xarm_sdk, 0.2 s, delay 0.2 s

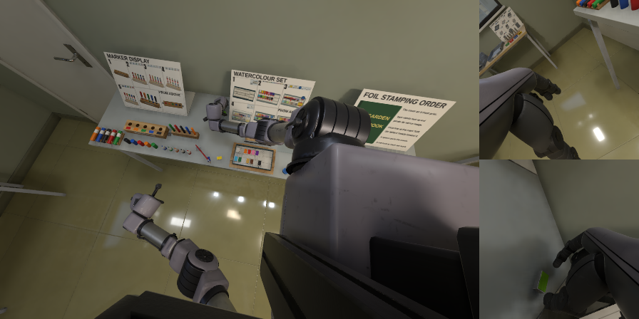R 379 -626 38, -33 -23 -91, 44 -90 6, 25, tips 15 19 124, 23 74 125, 5 43 75, -11 40 67, -27 37 59. L 622 -24 60, 0 0 -100, -100 0 0, 96, tips 15 12 123, 26 -105 124, 5 -106 125, -16 -106 122, -40 -102 103. Base. Camera 170 -51 888, 6 -31 -95, -98 -19 0
right.set_servo_cartesian([379.0, -626.3, 37.7, 176.0, 23.6, 24.6])
right.set_gripper_position(220)
right.move_thumb(15.1, 18.9, 124.0)
right.move_index(22.9, 74.3, 125.4)
right.move_middle(5.0, 43.2, 74.7)
right.move_ring(-11.3, 39.8, 66.5)
right.move_little(-27.0, 37.3, 59.2)
left.set_servo_cartesian([622.4, -23.8, 59.9, -180.0, 0.0, -90.0])
left.set_gripper_position(850)
left.move_thumb(15.0, 12.0, 123.1)
left.move_index(25.9, -105.4, 124.4)
left.move_middle(5.0, -106.2, 125.3)
left.move_ring(-16.1, -106.3, 121.7)
left.move_little(-39.7, -102.0, 103.2)
base.move(0.0, 0.0, 0.0)

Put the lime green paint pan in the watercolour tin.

right.set_servo_cartesian([377.7, -624.4, 15.7, 175.4, 23.5, 25.8])
right.move_thumb(15.2, 18.8, 124.0)
right.move_index(23.0, 74.3, 125.3)
right.move_middle(5.0, 43.3, 74.5)
right.move_ring(-11.3, 39.9, 66.2)
right.move_little(-27.0, 37.4, 59.9)
left.set_servo_cartesian([622.1, -23.5, 59.8, -180.0, 0.0, -90.0])
base.move(0.0, 0.1, 0.0)
